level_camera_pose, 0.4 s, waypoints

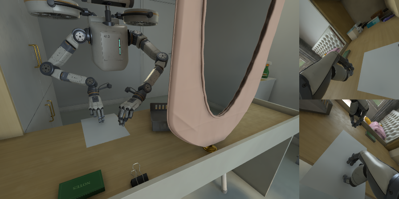R -290 420 759, 0 100 2, 45 2 -89, 40, tips 16 23 124, 23 78 125, 6 78 125, -10 40 64, -21 39 57. L -127 364 610, -21 92 -34, 48 40 78, 0, tips 15 -42 124, 24 -50 125, 6 -50 125, -10 -41 60, -21 -40 55. Camera 438, 1 36 93, 100 -2 0
R428605440500600502545502411040t500500500i500500500m500500500r500500500l500500500 L468591402479592466548540578000t500500500i500500500m500500500r500500500l500500500

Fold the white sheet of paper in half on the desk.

R427602441500600502545502411052t500490501i500502500m500502500r500500502l500500502 Lt500496499i499503499m500502499r500501500l501501500
